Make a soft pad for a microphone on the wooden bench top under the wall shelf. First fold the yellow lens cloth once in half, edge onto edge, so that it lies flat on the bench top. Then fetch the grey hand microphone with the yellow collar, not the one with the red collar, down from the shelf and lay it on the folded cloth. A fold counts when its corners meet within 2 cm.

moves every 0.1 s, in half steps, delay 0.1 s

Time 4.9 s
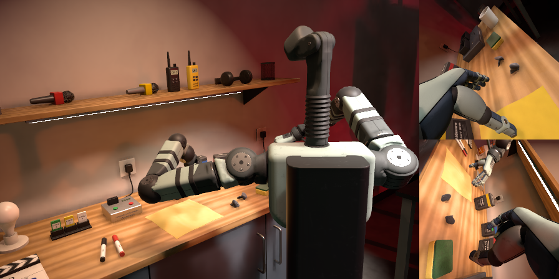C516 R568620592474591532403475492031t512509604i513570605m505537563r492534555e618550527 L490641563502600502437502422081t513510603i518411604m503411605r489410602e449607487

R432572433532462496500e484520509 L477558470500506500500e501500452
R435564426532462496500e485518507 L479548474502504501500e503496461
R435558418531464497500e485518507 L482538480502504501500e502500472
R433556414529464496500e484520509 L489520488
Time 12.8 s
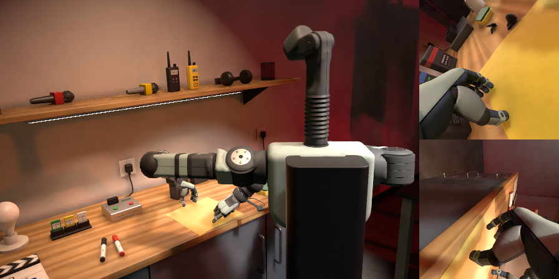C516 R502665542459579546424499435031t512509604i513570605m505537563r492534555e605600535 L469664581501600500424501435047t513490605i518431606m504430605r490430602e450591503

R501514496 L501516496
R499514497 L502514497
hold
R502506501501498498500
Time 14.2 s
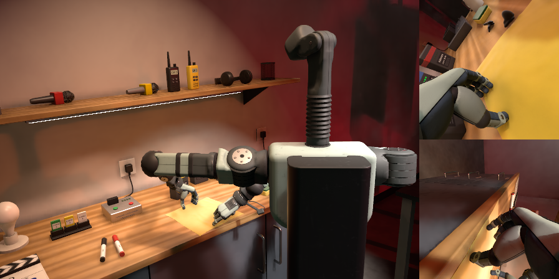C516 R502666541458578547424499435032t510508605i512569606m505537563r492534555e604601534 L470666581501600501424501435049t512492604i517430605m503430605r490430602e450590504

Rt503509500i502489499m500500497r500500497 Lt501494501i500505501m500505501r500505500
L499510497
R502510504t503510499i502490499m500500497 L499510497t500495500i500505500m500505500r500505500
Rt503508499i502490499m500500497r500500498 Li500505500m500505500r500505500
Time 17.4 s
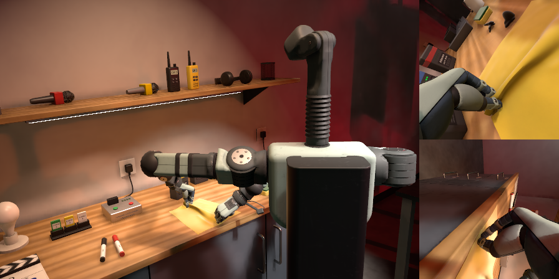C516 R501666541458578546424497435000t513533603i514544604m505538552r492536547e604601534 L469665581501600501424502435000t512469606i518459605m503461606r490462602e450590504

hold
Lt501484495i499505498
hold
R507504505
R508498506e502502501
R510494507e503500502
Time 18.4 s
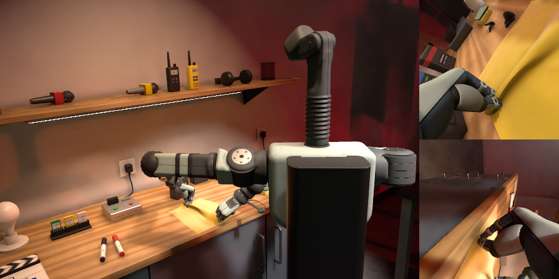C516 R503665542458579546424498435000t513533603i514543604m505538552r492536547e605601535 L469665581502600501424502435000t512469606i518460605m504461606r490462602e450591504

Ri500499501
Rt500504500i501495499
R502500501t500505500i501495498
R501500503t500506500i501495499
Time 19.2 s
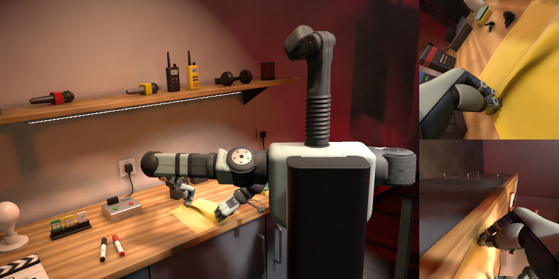C516 R503665542458579546424498435000t512535606i514543606m505537562r492534556e605601535 L469665581502600501424502435000t512469606i518460605m504461606r490462602e450591504

R501496498t501507498i501497499r500500499
R501488498t500493500i499509501
R502484501t501480501i499523501
R500486500t501473499i499527500r500500501
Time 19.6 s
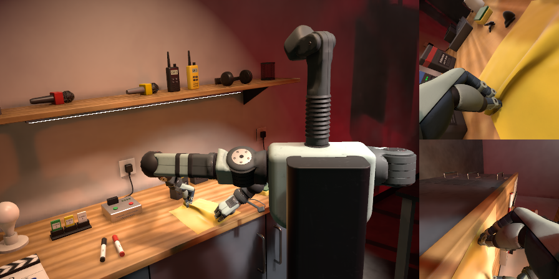C516 R503664542458578546424498435000t512535606i514544606m505537562r492534555e605600535 L469665581502600501424502435000t512469606i518460605m504461606r490462602e450591504

R500490500t500477499i499522499r500500501
Rt500485498i500512498
R500498500
Rt500497499
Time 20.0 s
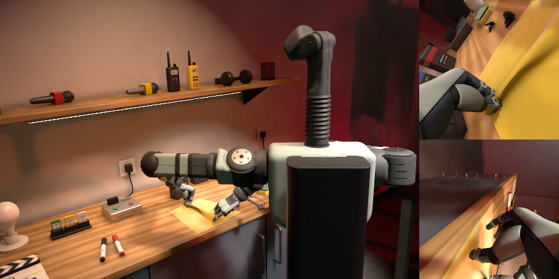C516 R502662542458578546424498435032t513509605i513571606m505537562r492534556e605599535 L469665581502600501424502435000t512469606i518460605m504461606r490462602e450591504

hold
hold
R495508511506500502500
R488516521509500504500
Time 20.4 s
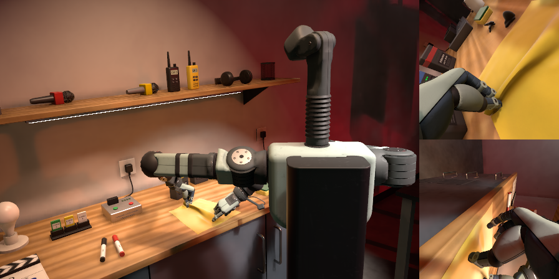C516 R502662542458578546424498435036t513506604i513573605m505537562r492534556e605599535 L469665581502600501424502435000t512469606i518460605m504461606r490462602e450591504

R490520518507500505500
R497518508503500502500
R501518503
R500516500
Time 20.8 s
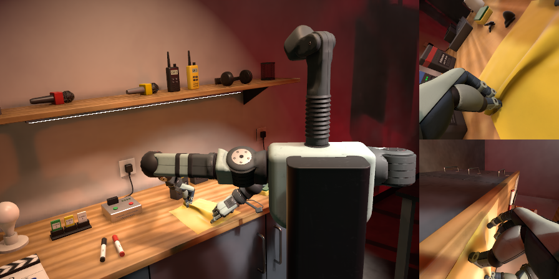C516 R501666545457575550424500435036t513506604i513573605m505537562r492534556e604601534 L469665581502600501424502435000t512469606i518460605m504461606r490462602e450591504

R500512500
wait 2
Rt502505500i501496500
Rt502507500i501495500
R501510503
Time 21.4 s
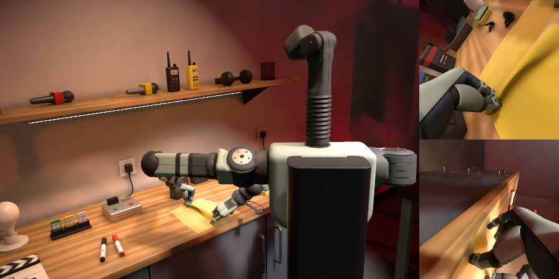C516 R500667545456575550424499435036t510506604i512571605m505537562r492534556e603602534 L469665581501600502424502435000t512469606i518460605m504461606r490462602e450590504

Ri501494500
R502510504t502506501
R504510505498502499500
Ri502494500
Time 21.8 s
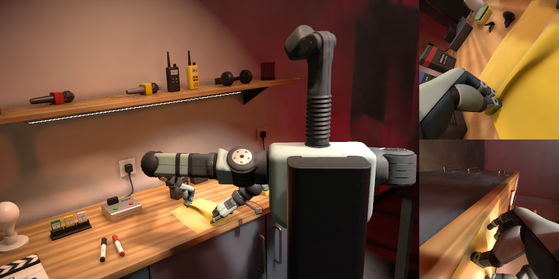C516 R500667545456575550424499435031t510509604i511570605m505537562r492534556e603602534 L469665581501600502424502435000t512469606i518460605m504461606r490462602e450591504

hold
Rt504504500
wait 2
Rt503505500
Ri501494501
hold
R506510502t503505500
Rt504505500i502500500
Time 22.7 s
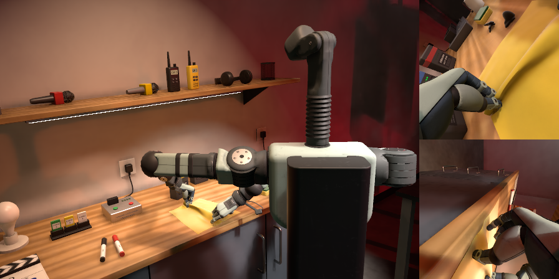C516 R500667545456575549424498435026t509513605i511568606m505537562r492534556e603602534 L469665581502600502424502435000t512469606i518460605m504461606r490462602e450591504

hold
R503510502498500499500t504505500
Ri502500500
Rt503505500
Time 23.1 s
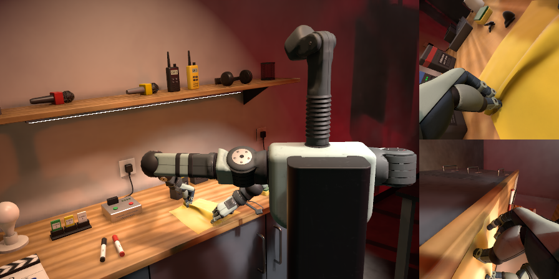C516 R500667545456575550424498435025t509515604i511569605m505537562r492534556e604602534 L469665581501600502424502435000t512469606i518460605m504461606r490462602e450591504

Ri501500500
Rt504505500
R503508499t504505500
R503506499
Rt504505500
R501504498t504505500
Rt504505500
R499502497t504505500i501500500
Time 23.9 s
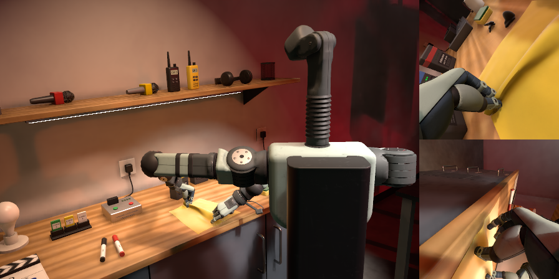C516 R501667546456575549424498435021t509520605i512571605m505537562r492534556e604602534 L469665581502600501424502435000t512469606i518460605m504461606r490462602e450591504

Rt503505500
Rt503505500i501500500
hold
Rt503504500
Rt503502499i501497500
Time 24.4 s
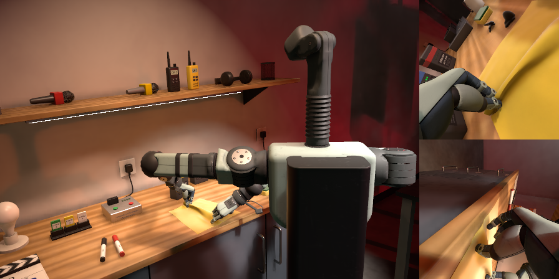C516 R500666546456575549424498435017t510524605i512570605m505537562r492534556e604602534 L469665581502600501424502435000t512469606i518460605m504461606r490462602e450591504

Rt503507498i501491500m500500499r500500499
Rt503512496i501486499m500500497r500500497
Rt503514496i501484498
Rt503512497i502486498m500500497
R503504502t502509498i502489498m500500497r500500498
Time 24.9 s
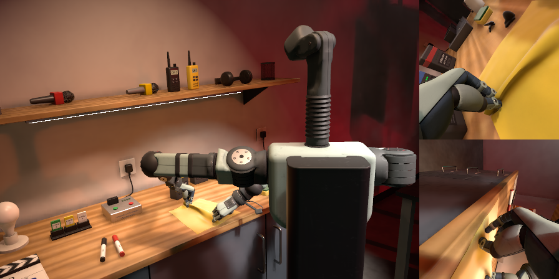C516 R500666545456575549424498435000t513536601i513558604m505537560r492534553e604602534 L469665581502600502424502435000t512469606i518460605m504461606r490462602e450591504

Rt501506499i502492498r500500498
Rt500502500i501496499m500500497r500500498
Rt499498502i500500501r500500498
Rt499496502i499502501m500500497r500500498
Rt499496502i499503501m500501498r500501498
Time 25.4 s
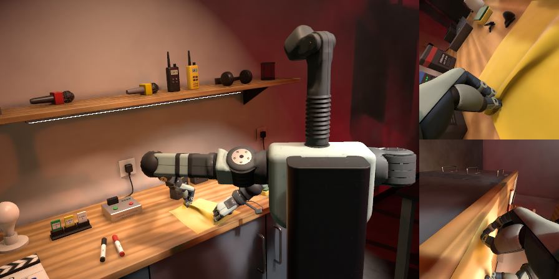C516 R500666545455575549424497435000t514541601i514552603m506537556r492534551e604602534 L469665581502600501424502435000t512469606i518460605m504461606r490462602e450591504

Rt499497502m500501500r500501499
Rt500497502i500504501m500500502r500501501
R502502501r500500502 Li499504498
R503490499t501493501i500505501r500500503e502500501 L502506497t501492498i499497501m499496500r499493501
R506478495t500486502i499506501m500500502r500499504 L501500498t500508499i500483502m499483500r498481501
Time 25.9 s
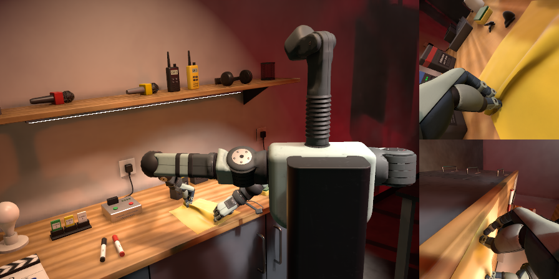C516 R500666546456575549424498435000t512538603i513554604m506537556r492535550e604602534 L469665581502600501424502435000t512469606i518460605m504461606r490462602e450591504

R519474484t500482501i500505501m500500505r500499504 L499492497t501517499i500475501m500477500r500474500
R532480471t500485500m500500505r500499503 L502482494t501519499i500478500m500476500r501477499
R539484464t500491500i500502500m500500504r500500502 L513470482t500517498i500485498m500487499r501487499
R535488463 L523464470499500502500t500508499i500493499m500493499r501494499
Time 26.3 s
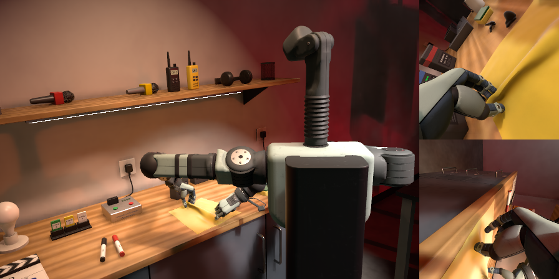C516 R505662542456575549424498435016t513520604i513561606m506537561r492534555e610599536 L469664581502600501424502435034t513484605i518437606m503437606r489436603e450592502

R522494476501500498500 L535472456
L548486445
R501500498 L561500430500500500500m500499500r500499500
L570504420
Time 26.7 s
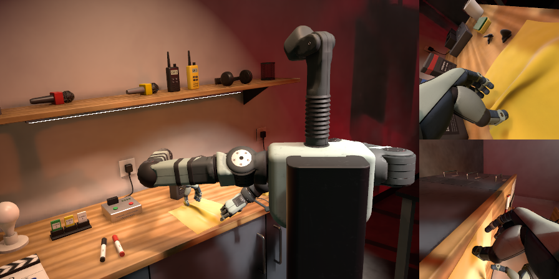C516 R508661538457575549424499435019t513517605i513562605m506537562r492534555e612598537 L476659573501600501424501435044t513489604i518432605m503433605r490432602e449597494

L577502417
L578502423
L566502434
L549502447
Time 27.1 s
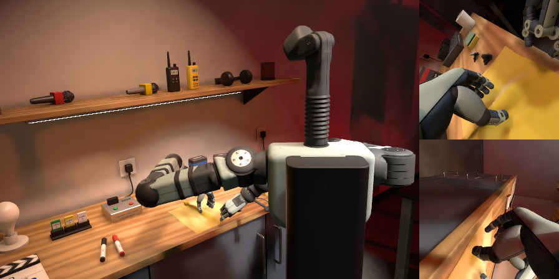C516 R508661538457575549424499435019t513517605i513562605m506537562r492534555e612598537 L492660555501600501424501435044t513489604i518432605m503433605r490432602e450609479

L527502468
hold
hold
hold
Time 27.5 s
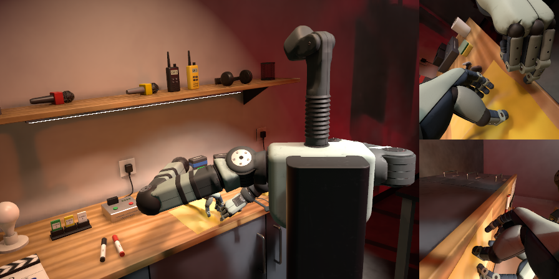C516 R508661538457576549424499435019t513517605i513562605m506537562r492534555e612598537 L497660550501600501424501435044t513489604i518432605m503433605r490432602e450610476

hold
hold
R503498495
hold
hold
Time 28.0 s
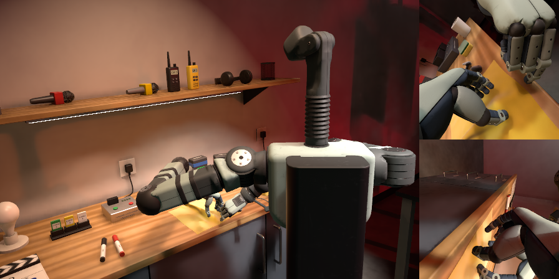C516 R508661538457576549424499435019t513517605i513562605m506537562r492534555e612598537 L497660550501600501424501435044t513489604i518432605m503433605r490432602e450610476

hold
L499512497e502508497
L499524497e503512495
L501524498
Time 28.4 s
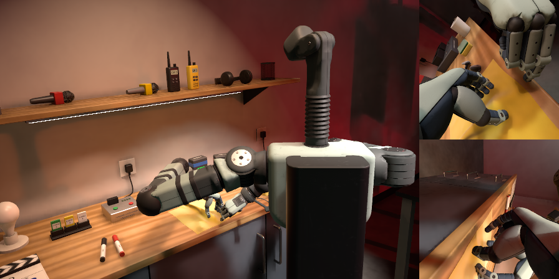C516 R508661538457576549424499435019t513517605i513562605m506537562r492534555e612598537 L496663550501600500424501435044t513489604i518432605m503432605r490432602e451611476

L503518499
L501514498
L502514497
hold
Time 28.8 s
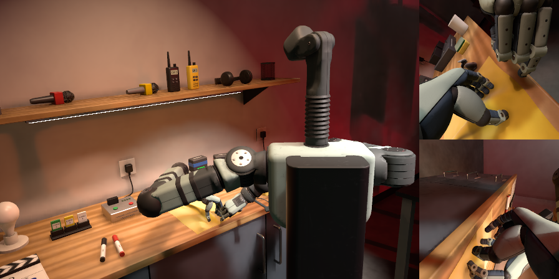C516 R509661538457576549424499435019t513517605i513562605m506537562r492534555e612598537 L497666550501600501424501435044t513489604i518432605m503432605r490432602e451612476

L499510497
Lt500499500
hold
Lt500497500i500502500m500501500r500502500
L501510496501500498500t500494500i500505500m500505500r500505500
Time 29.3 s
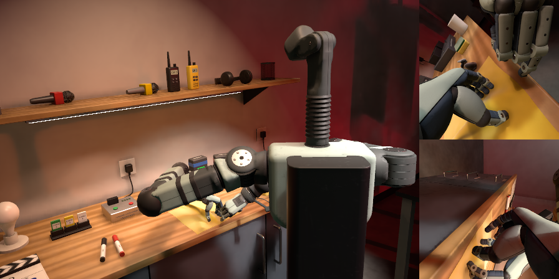C516 R509661538457575549424499435019t513517605i513562605m506537562r492534555e612598537 L497666550501600501424501435045t513490604i518432605m503433605r490432602e451611476

hold
L501510496501500498500i500505500m500505500r500505500
Li500505500m500505500r500505500
L501510496i500505500r500505500
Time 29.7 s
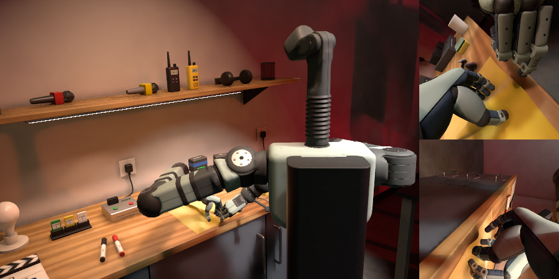C516 R508661538457575549424499435019t513517605i513562605m506537562r492534555e612598537 L497666550501600501424501435039t513489604i518437605m503438605r490437602e451612476

Li500505500m500505500r500505500
Li500505500m500505500r500505500
L499510497t500494500i500505500r500505500
Li500505500m500505500r500505500
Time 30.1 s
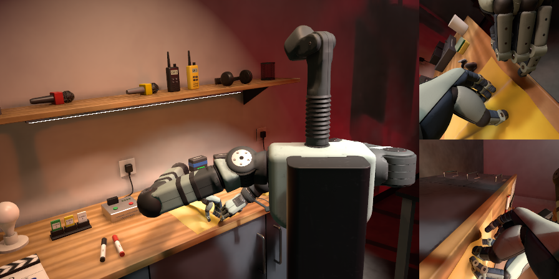C516 R509661538457575549424499435019t513517605i513562605m506537562r492534555e612598537 L497666550501600501424501435033t513489604i518443605m503444605r490444602e451612476

L499512497501500498500i500505500m500505500r500505500
Lt499493500i500505500m500505500r500505500
L501512496t499498500i500506500m500505500r500505500
Li500506500m500505500r500505500
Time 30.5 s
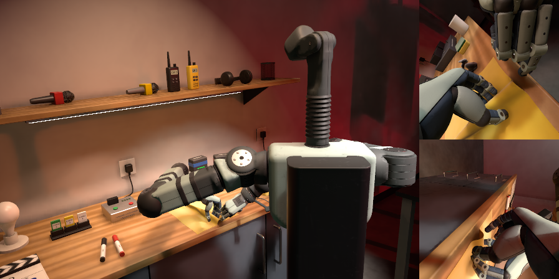C516 R509661538457575549424499435019t513517605i513562605m506537562r492534555e612598537 L496666550501600502424502435028t513489604i518448606m503449605r490450602e451612476

L501512496i500506500m500505500r500505500
L499510494501500498500i500506500m500505500r500505500
Li500506500m500505500r500505500
Li500507499m500505500r500505500
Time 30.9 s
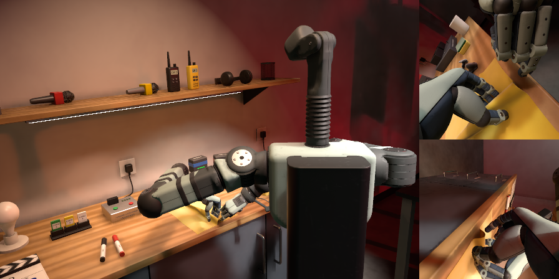C516 R509661538457575549424499435019t513517605i513562605m506537562r492534555e612598537 L497666550502600502424503435022t513489604i518454606m503455605r490456602e451612475

Li500507498m500505500r500505500
Lt500495500i500502499m500502500
Lt500490500i499503499
Lt500486499i499504499m500501499
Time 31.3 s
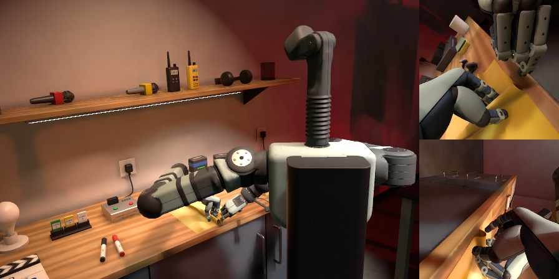C516 R509661538457575549424499435019t513517605i513562605m506537562r492534555e612598537 L496666550501600502424502435015t513488604i518460605m503460605r490461602e451612475

Lt500486499
Lt500486498i500504498m500503499
Lt501489498i500503498m500503499
Lt501491499i500502499m500503500
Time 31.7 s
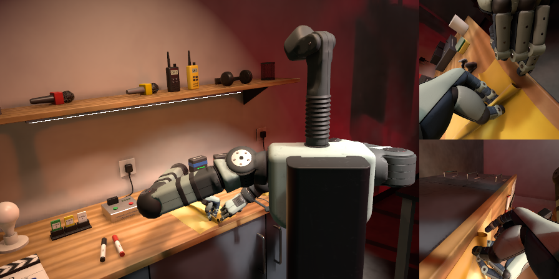C516 R508661538457575549424499435019t513517605i513562605m506537562r492534555e612598537 L496666550501600502424502435003t512479604i517465603m503462604r490461602e451612475

hold
hold
L502510497t501493499
R497502498t500498500i500501500 L502510497499500497500
R483510493
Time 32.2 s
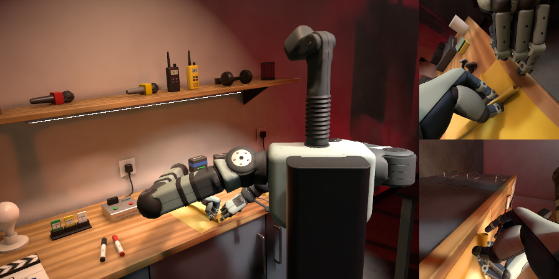C516 R508661538457575549424499435020t513517605i513562605m506537562r492534555e612598537 L496666550502600502424502435000t512477604i517465603m503464604r490461602e451612475

R470516491i500501500e468522490
R467516494
R472512505
R480508515
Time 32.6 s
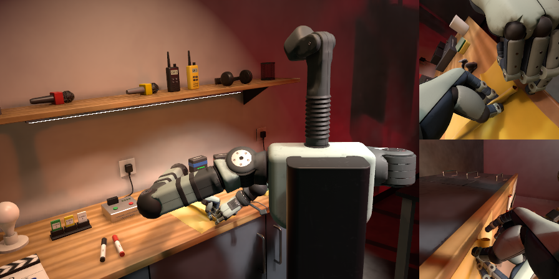C516 R503664537457576549424499435022t512515605i513563605m506537562r492534555e607601535 L496666550502600502424502435000t512477604i517465603m503464604r490461602e451612475

R484504520
R485504521e481512492
R486506520e484516491
R492504512
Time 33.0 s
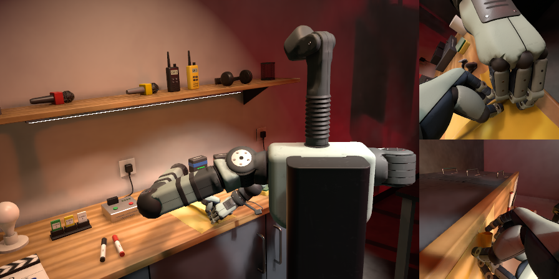C516 R499665541457576549424499435022t512515605i513563605m506537562r492534555e603602534 L496666550502600502424502435000t512477604i517465603m503464604r490461602e451612475

hold
hold
Rt500502500
R502496501t500505500i500497500
R503494499t500506500i500495500
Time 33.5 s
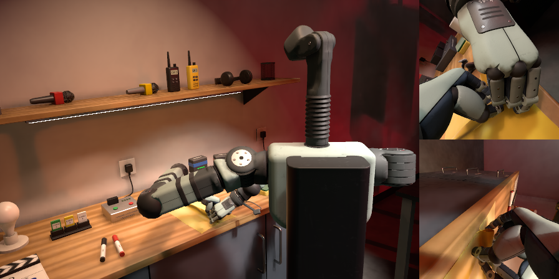C516 R498666543457575549424499435021t512516605i513563605m506537562r492534555e602604533 L496666550502600502424502435000t512477604i517465603m503464604r490461602e451612475

R501494498t500506500
Rt500505500i500495500
Rt500505500i500495500
Rt500505500i500495500
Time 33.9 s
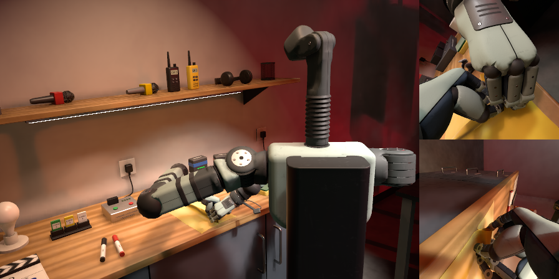C516 R498665543457575549424499435011t513523605i513557605m506537562r492534555e602603533 L496666550502600502424502435000t512477604i517465603m503464604r490461602e451612475

Rt500505500i500495500
Rt500505500i500495500
Rt500505500i501495500
Rt500505500i501495500
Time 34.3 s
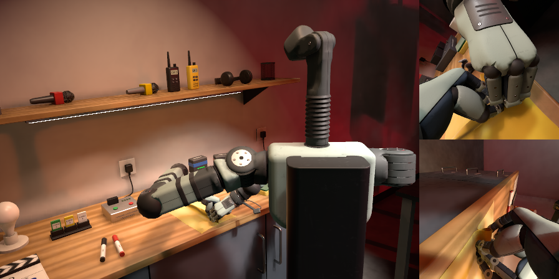C516 R498665543457575549424499435003t513529605i513551605m506537562r492534555e602603533 L496666550502600502424502435000t512477604i517465603m503464604r490461602e451612475

R502500501t500505500i501495500
Rt500506500i500495500
Rt500506500i500495500
Rt500506499i501494499
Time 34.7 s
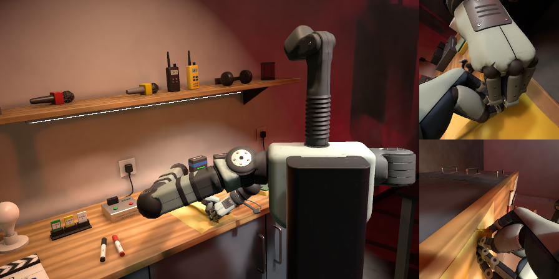C516 R498665543457575549424499435000t513534605i514546606m506537562r492534555e602603533 L496666550502600502424502435000t512477604i517465603m503464604r490461602e451612475

Rt500507499i501493498
Ri501495499
Rt500510497i501491497r500500499
Rt501515495i502486495m500500497r500500497
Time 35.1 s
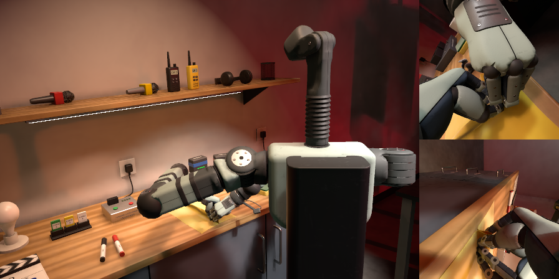C516 R498665543457575549424499435000t512534606i513547606m506537562r492534555e602603533 L496666550502600502424502435000t512477604i517465603m503464604r490461602e451612475

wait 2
Rm500500497r500500498
Rr500500498
Rm500500497r500500498
Rm500500497r500500498
